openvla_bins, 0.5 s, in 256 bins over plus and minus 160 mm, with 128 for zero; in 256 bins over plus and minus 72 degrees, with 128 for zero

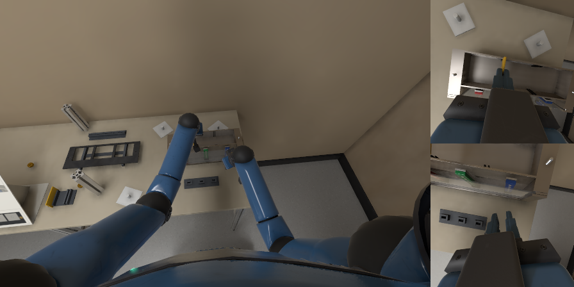R 65 82 902, -13 17 98, 90 -40 19, 18. L -106 -45 937, -5 13 99, 99 -9 6, 3. Base. Camera 908, 0 -55 -83

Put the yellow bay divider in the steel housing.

128 128 128 128 128 128 50 128 131 130 132 127 128 1 128 128 128
